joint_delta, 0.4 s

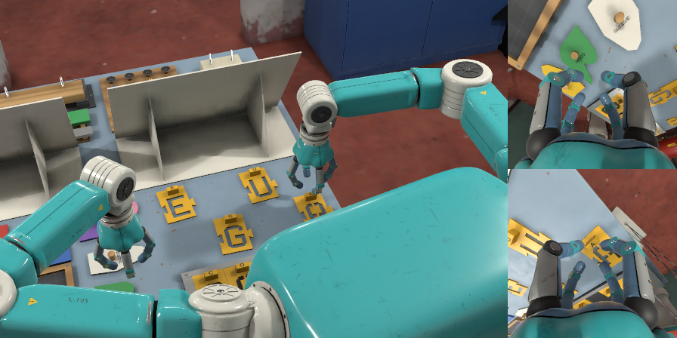R joints 81 37 -73 97 86 -88 -96, 448 -94 61, 0 0 -100, -99 15 0, 37, tips 0 -25 123, 25 0 123, 0 25 123, -25 0 123. L joints 63 83 -59 124 -87 85 48, 376 336 101, 1 -1 -100, 99 -13 1, 37, tips 0 25 123, 25 0 123, 0 -25 123, -25 0 123. Torso joints 429. Camera -413 436 1072, 65 -30 -70, -42 -91 -1

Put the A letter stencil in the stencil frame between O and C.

R477491485491475520500499t500500500i499500500m500500500r500500500 L500500500500500500500501t500500500i500500500m500500500r500500500
